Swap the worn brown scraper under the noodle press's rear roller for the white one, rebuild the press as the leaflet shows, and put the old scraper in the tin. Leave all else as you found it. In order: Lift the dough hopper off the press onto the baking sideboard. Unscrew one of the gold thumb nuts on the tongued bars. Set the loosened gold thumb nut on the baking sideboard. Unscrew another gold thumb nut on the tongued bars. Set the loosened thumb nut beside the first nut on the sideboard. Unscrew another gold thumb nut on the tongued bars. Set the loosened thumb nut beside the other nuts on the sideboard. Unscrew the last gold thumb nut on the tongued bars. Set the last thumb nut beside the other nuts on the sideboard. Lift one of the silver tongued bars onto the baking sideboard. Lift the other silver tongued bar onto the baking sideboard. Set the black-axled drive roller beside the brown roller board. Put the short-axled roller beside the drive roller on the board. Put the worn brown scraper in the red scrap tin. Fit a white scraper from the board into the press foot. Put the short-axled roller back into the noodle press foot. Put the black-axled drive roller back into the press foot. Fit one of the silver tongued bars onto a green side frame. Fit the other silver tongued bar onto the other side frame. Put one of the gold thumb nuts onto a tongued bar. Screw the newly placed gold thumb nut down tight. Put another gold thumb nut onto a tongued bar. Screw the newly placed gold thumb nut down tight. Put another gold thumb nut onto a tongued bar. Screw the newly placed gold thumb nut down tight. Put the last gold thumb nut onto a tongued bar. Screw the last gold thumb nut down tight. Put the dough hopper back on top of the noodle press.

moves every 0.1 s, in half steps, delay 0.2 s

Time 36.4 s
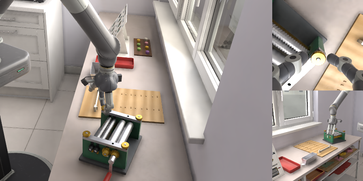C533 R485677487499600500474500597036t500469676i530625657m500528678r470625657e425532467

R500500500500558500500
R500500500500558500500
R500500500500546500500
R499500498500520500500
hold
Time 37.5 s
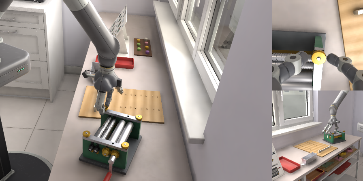C533 R485677487499600500529500596036t500469676i530625657m500528678r470625657e425531472

Rt500505500m500496500
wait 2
Rt500504500m500496500
Rt500504500m500501500
Rt500504500
Rt500502499i500499501m500496499r500499501
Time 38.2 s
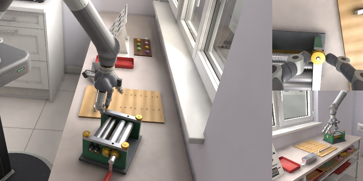C533 R485677487499600500529500596028t500475676i530625657m500526678r470625657e425531472

Rt500505498i500496503m500490497r500496503
Ri500493506r500493506
Ri500493506r500493506
Rt500505498i500492506m500491497r500492506
Ri500492506r500492506
Ri500492506m500490497r500492506
Rt500506498i500492505r500492505
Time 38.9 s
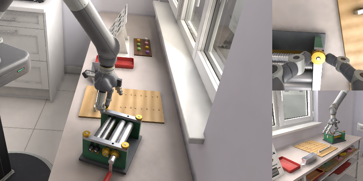C533 R485677487499600500529500596025t500476675i530615665m500524677r470615665e425531472

Ri500492505r500492505
Ri500495503m500490497r500495503
Ri500494503m500489497r500494503
hold
hold
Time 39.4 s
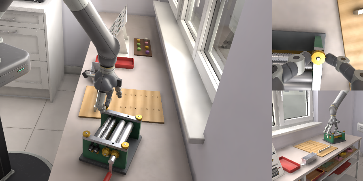C533 R485677487499600500529500596025t500476675i530605672m500524677r470605672e425531472

Rt500507498i500495502m500489497r500495502
hold
Ri500495502m500488497r500495502
hold
Rm500488496
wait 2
R499500498500496500500
R499500498500486500500
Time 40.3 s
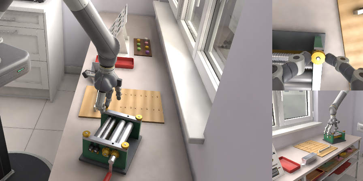C533 R485677487499600500529500596024t500476675i530595676m500524678r470595676e425531472

R500498500498480501500
R500498500498480501500
R500500500500480500500
R498500499500478500500
R498498499500478500500
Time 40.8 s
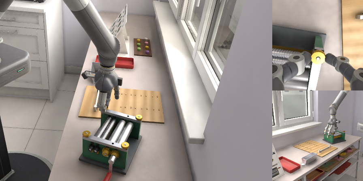C533 R485677487499600499514501599025t500476675i530595676m500524678r470595676e425531471

R499500498500480500500
R500500500500480500500
R498498501500480500500
R498500501500480500500
R500500500500480500500
